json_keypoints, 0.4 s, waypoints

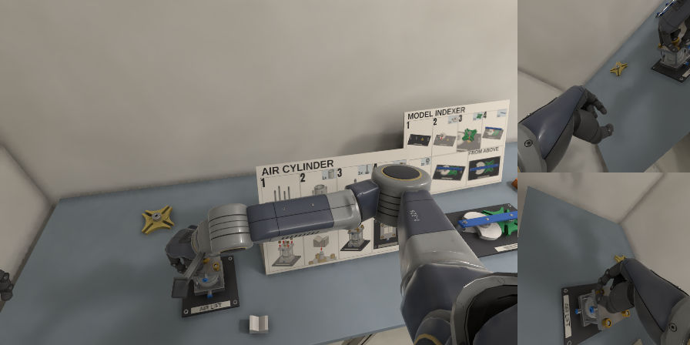R 425 36 127, 0 0 -100, 71 71 0, 0, tips 15 34 124, 24 52 124, 7 44 73, -10 40 65, -21 39 59. L 398 334 232, 0 0 -100, -94 34 -1, 12, tips 15 -28 124, 15 -66 125, 7 -44 74, -10 -40 66, -21 -39 60. Base. Head -18 42. Camera 113 -24 673, 71 -23 -67, -31 -95 0
{"right": {"points": [425.5, 35.7, 247.5, 418.3, 28.8, 127.5, 432.4, 42.9, 127.5], "thumb": [14.8, 34.3, 124.0], "index": [24.1, 51.8, 124.4], "middle": [6.5, 43.7, 72.7], "ring": [-10.1, 40.4, 64.8], "little": [-21.3, 39.3, 58.6]}, "left": {"points": [397.1, 334.2, 352.0, 382.7, 339.3, 231.9, 412.6, 328.4, 232.1], "thumb": [15.1, -28.0, 124.2], "index": [15.0, -65.8, 125.4], "middle": [6.6, -43.8, 74.0], "ring": [-9.9, -40.2, 65.9], "little": [-21.4, -39.3, 59.7]}, "base": [0.0, 0.0, 0.000], "head": [-0.312, 0.733]}

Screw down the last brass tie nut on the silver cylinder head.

{"right": {"points": [425.4, 34.8, 248.0, 418.5, 28.0, 128.0, 432.7, 42.1, 128.0], "thumb": [19.3, 68.2, 107.4], "index": [22.0, 25.7, 109.3], "middle": [6.5, 43.6, 68.6], "ring": [-10.0, 40.3, 60.7], "little": [-20.0, 39.3, 55.0]}, "left": {"points": [396.4, 333.1, 352.5, 382.4, 338.3, 232.4, 411.6, 327.7, 232.6], "thumb": [15.4, -27.7, 124.2], "index": [14.7, -65.7, 125.3], "middle": [6.6, -43.2, 73.7], "ring": [-9.9, -40.1, 65.7], "little": [-20.9, -39.2, 59.1]}, "base": [-0.1, -0.2, 0.000], "head": [-0.310, 0.733]}
